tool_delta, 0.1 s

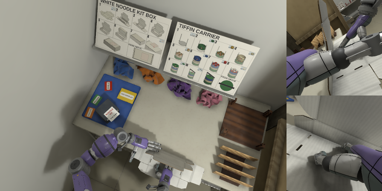R 115 1556 125, -9 97 24, 51 -16 84, 66, tips 67 68 92, 27 144 96, 6 154 102, -16 146 96. L 3 1489 266, 24 97 -6, -94 25 21, 96, tips 123 -3 33, 23 -137 103, 4 -153 102, -18 -145 98. Base. Camera 2332, 0 92 39, 100 1 0

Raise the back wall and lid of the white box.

R499495509507501501485t500500500i500500500m503490510r498493508 L462521480500498500500t500502499i493499499m500500500 B500500500
